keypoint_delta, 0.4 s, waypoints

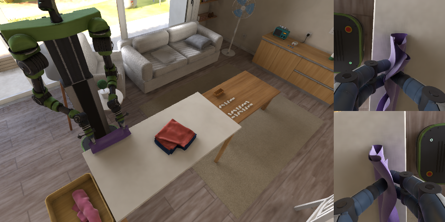R -527 1272 764, 11 99 -13, -62 17 77, 0, tips 0 -10 146, 12 5 148, -12 5 148. L -318 1270 919, 9 99 -11, 62 -14 -77, 0, tips 0 7 146, 12 -7 148, -12 -7 148. Base. Camera 2140, 4 75 66, 100 -5 0

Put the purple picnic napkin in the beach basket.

R513467482490504511484501518t500518491i500484493m500484493 L512468487489504513489501513t500482491i500514493m500515493
